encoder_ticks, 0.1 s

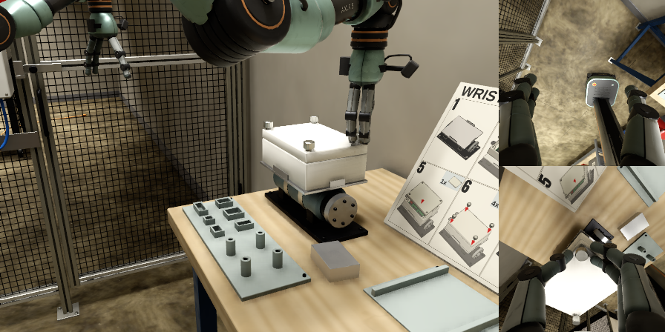R joints 26 24 74 22 -101 164, 540 -415 178, 0 0 -100, -99 -17 0, 25, tips 0 -22 146, 12 20 146, -12 20 146. L joints 28 9 87 9 -115 90, 547 297 242, 0 0 -100, 0 -100 0, 126, tips 0 75 145, 12 -74 147, -12 -74 147. Torso joints 932. Base. Camera -179 -666 384, 77 54 -34, 57 -82 -1
2339,2320,2890,2298,904,3911,25,0,-22,146,12,20,146,-12,20,146,2368,2155,3042,2153,736,3067,126,0,75,145,12,-74,147,-12,-74,147,932,0,0,2048

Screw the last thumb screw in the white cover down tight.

2341,2320,2887,2298,905,3781,25,0,-21,146,12,20,146,-12,21,146,2368,2155,3042,2153,736,3067,126,0,75,145,12,-74,147,-12,-74,147,932,0,0,2048
